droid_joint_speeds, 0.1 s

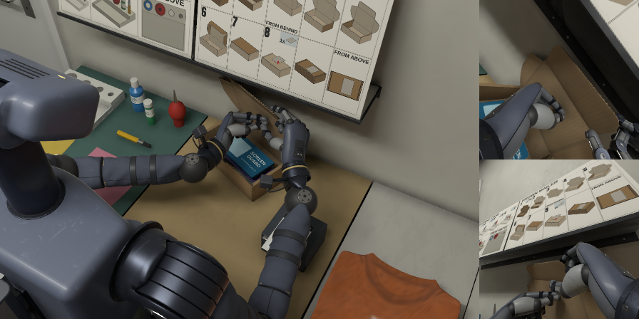R joints 13 12 -10 92 118 -27 -56, 611 -81 237, 47 86 -20, 63 -16 76, 18, tips 15 24 125, 15 71 126, 6 43 74, -10 40 66, -21 39 59. L joints 35 13 -63 81 124 44 3, 654 -42 174, 66 -75 0, -75 -66 0, 0, tips 12 -42 124, 17 -49 125, 7 -45 63, -10 -43 56, -22 -42 51. Torso joints 748. Base. Camera -190 -482 1135, 56 34 -76, 50 -87 -2

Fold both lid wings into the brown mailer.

[-0.06, -0.02, 0.02, 0.07, -0.04, 0.00, 0.02, 0.97, 0.000, 0.000, 0.000, -0.002, -0.018, -0.018, 0.000, 0.000, 0.000, 0.000, 0.000, 0.000, 0.000, 0.000, 0.000, 0.00, 0.01, 0.00, 0.02, 0.02, 0.01, -0.02, 1.00, 0.000, 0.000, 0.000, 0.000, 0.000, 0.000, 0.000, 0.000, 0.000, 0.000, 0.000, 0.000, 0.000, 0.000, 0.000, -0.005, 0.000, 0.000, 0.00]
